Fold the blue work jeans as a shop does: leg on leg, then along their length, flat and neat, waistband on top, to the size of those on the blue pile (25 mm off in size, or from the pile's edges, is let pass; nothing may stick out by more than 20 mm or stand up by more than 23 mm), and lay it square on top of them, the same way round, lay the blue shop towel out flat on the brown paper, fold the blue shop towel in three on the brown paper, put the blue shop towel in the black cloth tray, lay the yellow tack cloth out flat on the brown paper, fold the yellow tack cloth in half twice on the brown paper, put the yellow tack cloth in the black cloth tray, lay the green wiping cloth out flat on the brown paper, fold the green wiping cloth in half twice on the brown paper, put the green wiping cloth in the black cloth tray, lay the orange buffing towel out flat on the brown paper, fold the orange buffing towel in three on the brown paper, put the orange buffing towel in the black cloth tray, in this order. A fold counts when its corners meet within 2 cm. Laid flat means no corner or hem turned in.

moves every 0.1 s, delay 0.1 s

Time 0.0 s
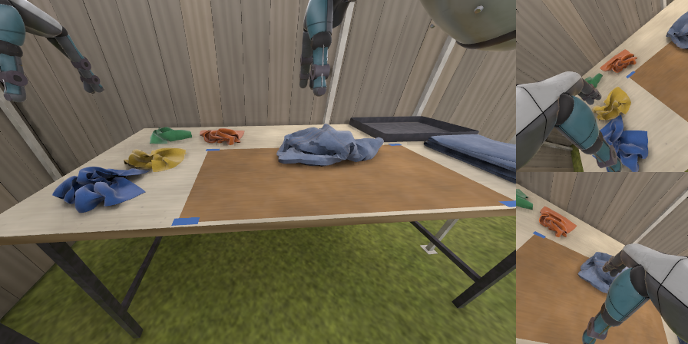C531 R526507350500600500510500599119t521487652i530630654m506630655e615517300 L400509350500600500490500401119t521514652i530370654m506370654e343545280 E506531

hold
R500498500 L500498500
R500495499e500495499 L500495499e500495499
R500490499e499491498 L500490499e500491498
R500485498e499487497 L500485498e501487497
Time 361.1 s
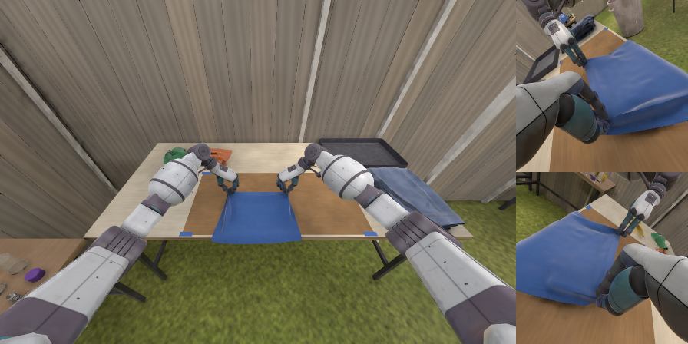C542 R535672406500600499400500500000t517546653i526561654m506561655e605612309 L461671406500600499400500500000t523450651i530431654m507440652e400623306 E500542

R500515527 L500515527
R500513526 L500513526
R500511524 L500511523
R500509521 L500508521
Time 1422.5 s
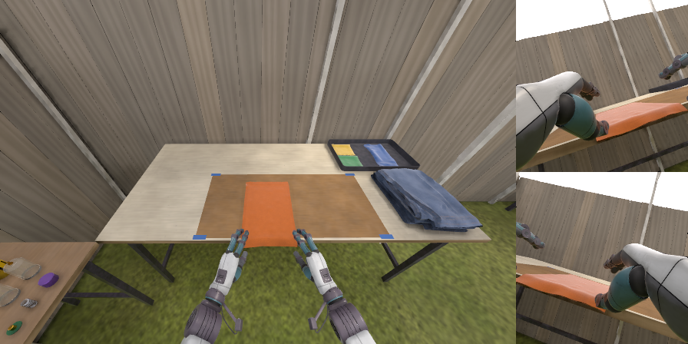C542 R538681329461559571500423564071t521549653i531638650m506642653e592643169 L484680328539559570500577436070t522450652i531361650m506357653e430649167 E500542

R500499500 Le492500502
Rt501501500 Le493500502
Le493500502
Le493500502
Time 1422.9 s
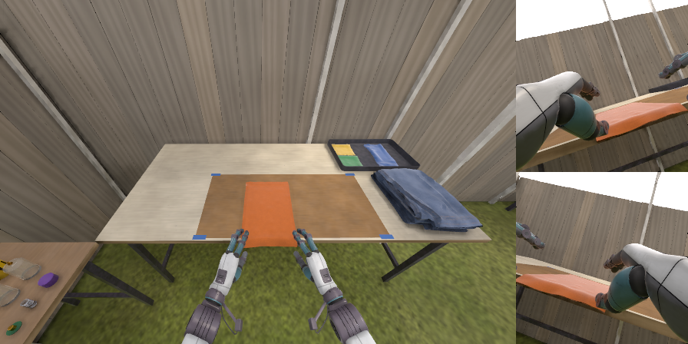C542 R538680328461559571500423564070t521550652i531638650m506643653e592643169 L484680328539559571500577436070t522450652i531361650m506357653e427649168 E500542

Le493500502
Le493500502
Le493500502
R500501500 L501501500e493500503
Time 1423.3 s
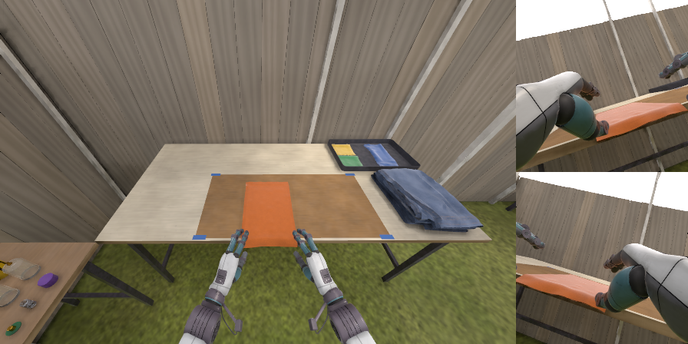C542 R538680328461559571500423564070t522551652i531638650m506643653e592643169 L484680328539559571500577436070t522450652i531361650m506357653e424649169 E500542

R501509500502500500500 L500509500502500500500
R501519500505500500500 L499519501504500500500e490502509
R501525501506500501500 L499525501506500500500
R500524502505500501500 L500524502506500500500
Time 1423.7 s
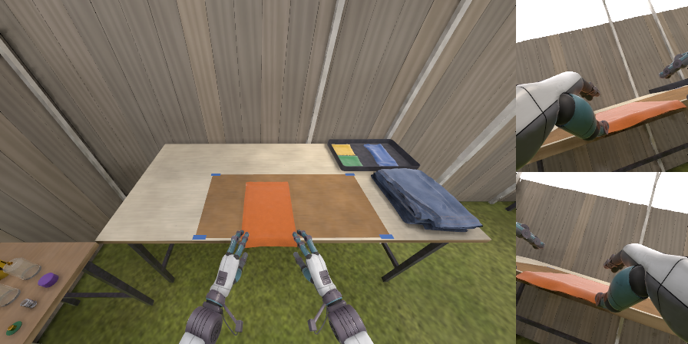C542 R538684329461557573500421562070t522551652i531638650m506643652e590644170 L484684328539557572500578438070t522450652i531361650m506357653e420650171 E500542

R500522505504500500500 L500523505504500500500
R501518510 L499518510503500500500
R501516515501500500500 L500516515
R500514517 L500514517
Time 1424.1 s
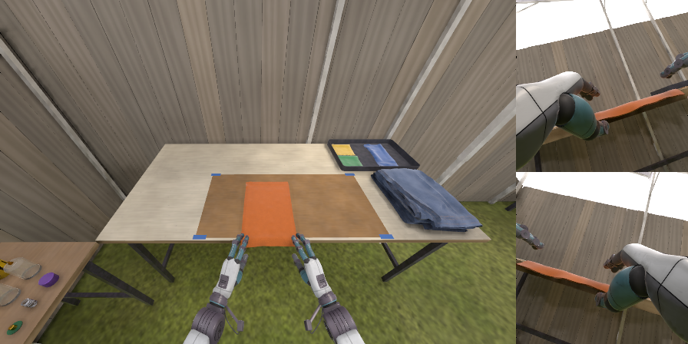C542 R539694332461551576501417556070t522551652i531638650m506643652e587648175 L484693331539551577500583444070t522450652i531361650m506357653e419653178 E500542

R500508512 L500508512
R500503504
hold
hold
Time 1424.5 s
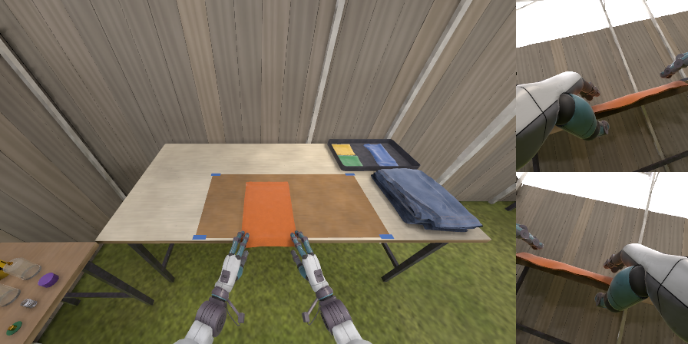C542 R539698336461551577501417556070t522551652i531638650m506643652e586651179 L484697336539551576500583444070t522450652i531361650m506357653e419655183 E500542

R500499504 L499500504
R500500510 L499500510
R499500512 L500499512
R499499511 L500499511
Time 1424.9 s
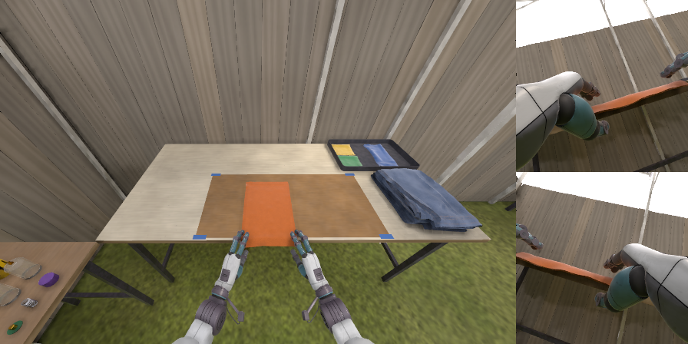C542 R539697338461551577501417556070t522551652i531638650m506643652e586652182 L484697338539551576500583444070t522450652i531361650m506357653e419656185 E500542

R500497509 L500497509
R501495506 L500495507
R501493503 L500493503
R500490501 L500491500
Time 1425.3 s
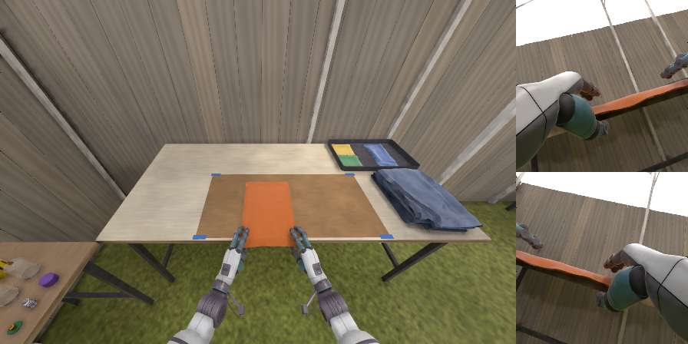C542 R538697342461551576501417556070t522551652i531638650m506643652e587653185 L484696342539551576500583444070t522450652i531361650m506357653e419657188 E500542

R500490498 L500490498
R500489497 L500489498
R500489498 L500489497
R500490499 L501489498
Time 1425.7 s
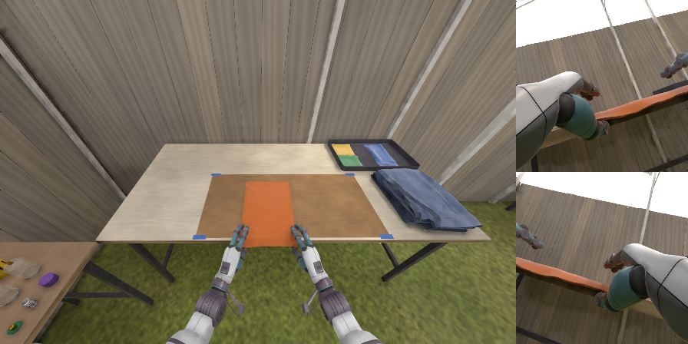C542 R539692342461551576501417556070t522551652i531638650m506643652e588652183 L484692342539552576500583444070t522450652i531361650m506357653e419656186 E500542

R500489500 L501490500
R500490501 L500490501
R500494501 L500493501
hold
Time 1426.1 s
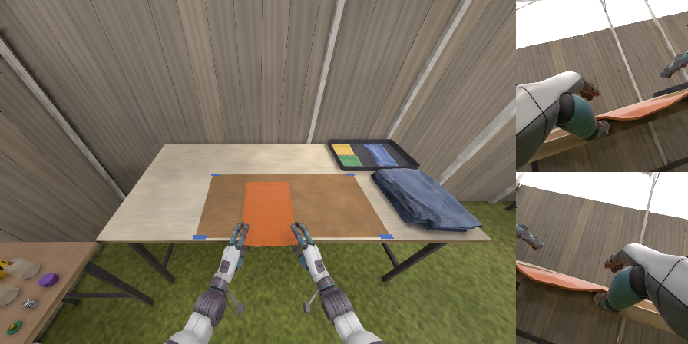C542 R538687342461551576501417556070t522551652i531639650m506643652e589651182 L484687341539552576500583444070t522450652i531361650m506357653e420656184 E500542

R500500500i500502499
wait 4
L500500501
hold
hold
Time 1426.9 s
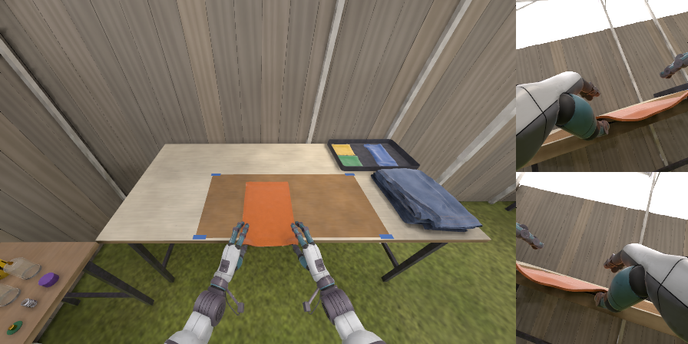C542 R539687342461551576501417556070t522551652i531639650m506643652e589651182 L484686341539551576500583444070t522450652i531361650m506357653e420656184 E500542

hold
Li499505502m500514503
Li500511504m499514503
Li501513505m498514503
Li503514505m497514502
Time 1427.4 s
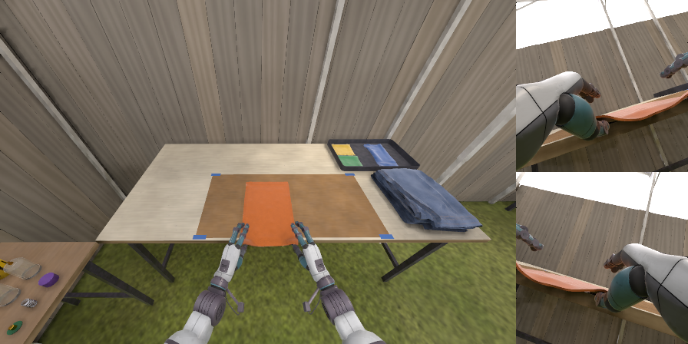C542 R539687342461551576501417556070t522551652i531639650m506643652e589651182 L484686342539551576500583444061t522450652i530368653m506367655e420656185 E500542

Li502514503m498514501
Li501514503m499514501
Li500514502m500514500
Lt500501500i499514501m501513500
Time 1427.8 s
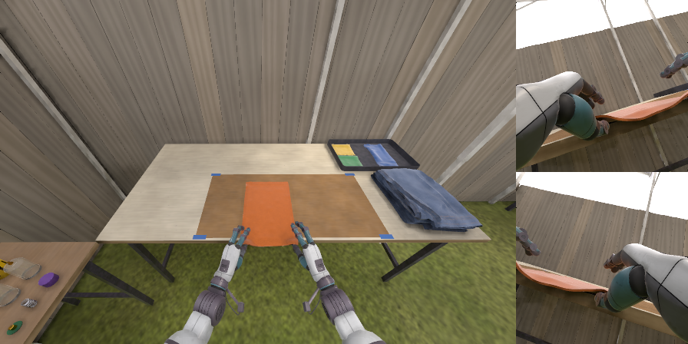C542 R539687342461551576501417556070t522551652i531639650m506643652e589651182 L484686342539551576500583444044t522449652i533387658m503384657e420656184 E500542

Li499514501m501513499
Li499514500m501511500
Li499514499m501510499
Lt499501501i499514499m500510500
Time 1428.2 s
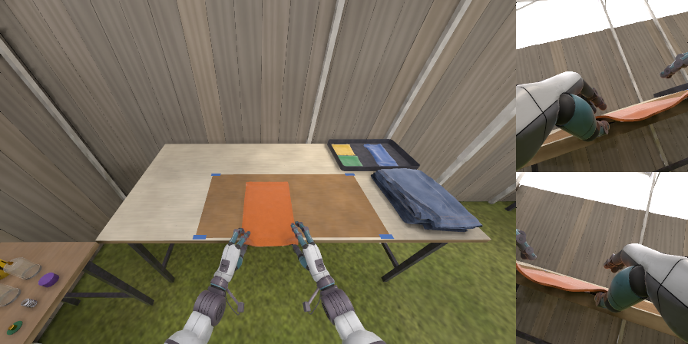C542 R539687342461551576501417556070t522551652i531638650m506643652e589651182 L484686342539551576500583444028t522450652i532404659m504400656e420656184 E500542

Ri499491504m500489503 Li499514498m500510500
Ri499495502m499486503 Lt499501501i499514498m500509500
Ri500487505m499486503 Lt500501500i499514497m501510499
Ri502486504m498486502 Lt500501500i499511497m501510498
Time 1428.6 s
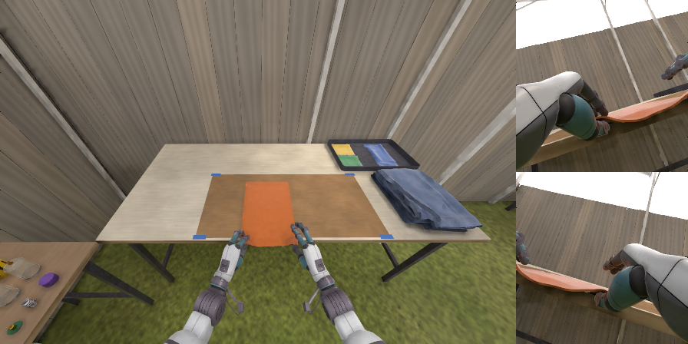C542 R539687342461551576501417556062t522551652i530631653m506634655e589651182 L484686342539551576500583444014t521451653i530422657m505412656e420656185 E500542

Ri503486504m498486501 Lm501510498
Ri502486503m499486501 Li500505498m500510498
Ri500486502m500486500 Lm500510498
Rt499499500i499486502m500487500 Li500504498m500510497
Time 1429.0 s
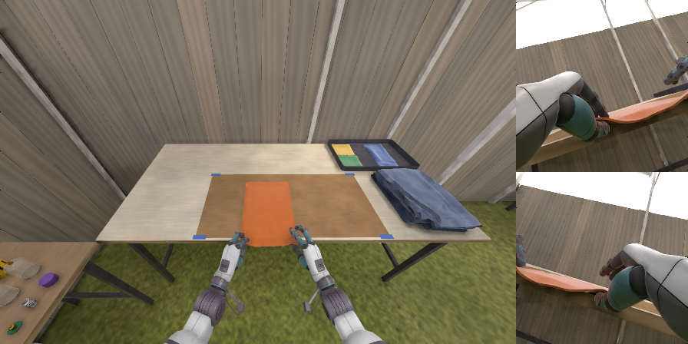C542 R539687342461551576501417556045t522551652i533614658m504617657e589651182 L484686342539551576500583444005t521453653i530431655m506424654e420656185 E500542

Ri499486501m500488500 Li500504498m501510497
Ri499486500m500489500 Li500504498
Ri499486500m501489500 Li500505498
Rt500499500i499488499m501490499
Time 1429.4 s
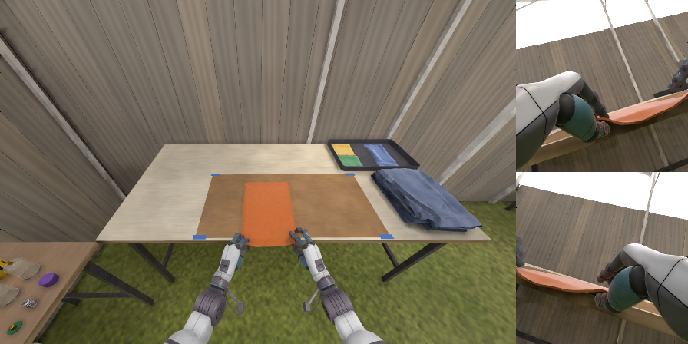C542 R539687342461551576501417556028t522550652i532594660m504602657e589651182 L484686342539551576500583444001t521455654i530434653m506433652e420656185 E500542

Rm501490499
Rt500499501i500494499m500490499
Rt500499501i500493499m500490499
R500500501t500499501i500493499m500491499
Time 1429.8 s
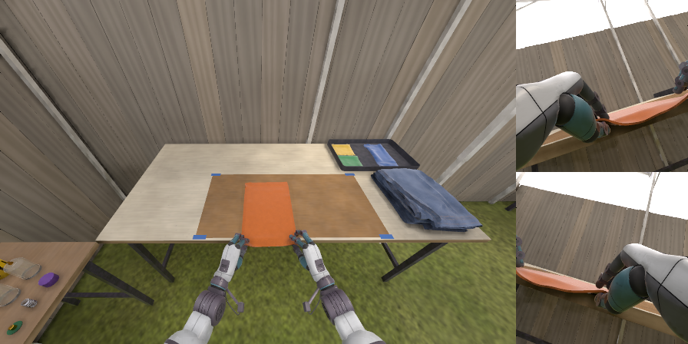C542 R539687342461551576501417556016t522549652i531581659m505589656e589651182 L484686342539551576500583444001t521456654i530435653m506433652e420656185 E500542

Rm501490498
Ri500498499m501490498
Rm501490498
Rm500491498
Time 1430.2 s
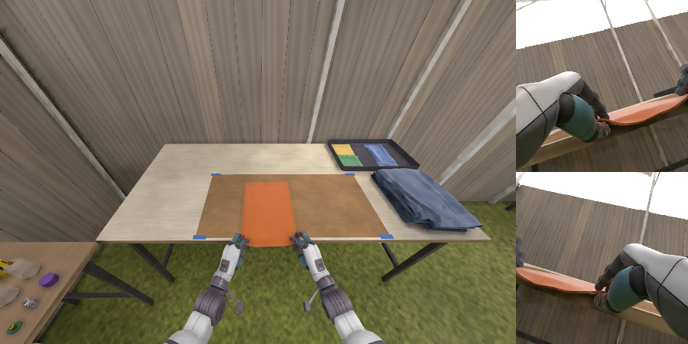C542 R539687342461551576501417556007t521548653i531574658m506576654e589651182 L484686342539551576500583444001t521456654i530435653m506433652e420656184 E500542

Ri499496499m500491498
Ri499495498m500492497
Ri499491498m500503502 Lt500497499i500496501m500496502
R500501500t500504500i500490498m500504502 Li500499501
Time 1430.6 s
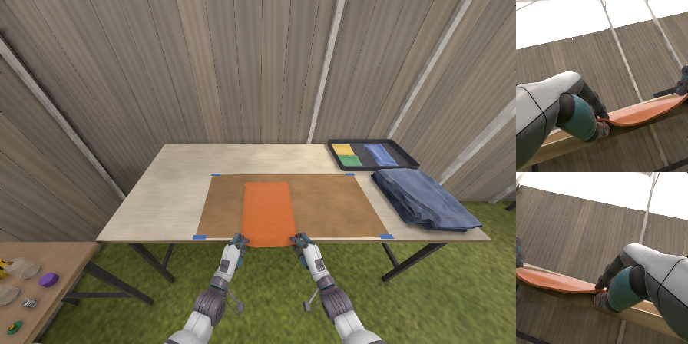C542 R539687342461551577501417556002t521548653i530571656m506568653e589651182 L484686342539551576500583444001t521456654i530435653m506433652e420656185 E500542

Rt500505500 Li500501502
Rt500507500
Rt500508498i499492498m500497500 Li500505500
Rt501513495i499488496m500495498
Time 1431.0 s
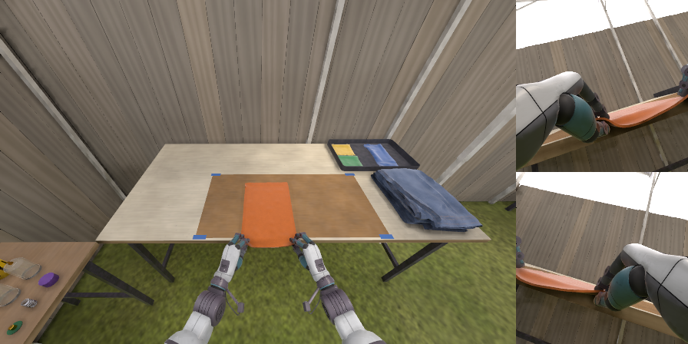C542 R539687342461551577501417556002t521547655i530567656m506572655e589651182 L484686342539551576500583444002t521454653i530433655m506430654e420656184 E500542

Rt502518493i499484494m500493498 Lt501493498i499506497m500502499
Rt502519493 Lt502487496i499509496m500504498
Lt502484495i499510496
hold
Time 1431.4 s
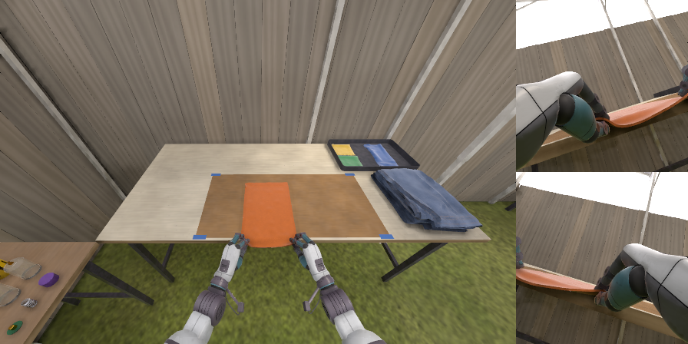C542 R538687342461551577501417556000t521549654i531566656m505569654e589651182 L484686342539551576500583444000t521453653i530434655m506431654e420656185 E500542

Lm500503499
R500494502499500500500 L500493502499500500500
R500485504498500500500 L500484505498500500500
R500478506498500500500 L500477507498500500500t502485495
R500477507498500500500 L500477507498500500500
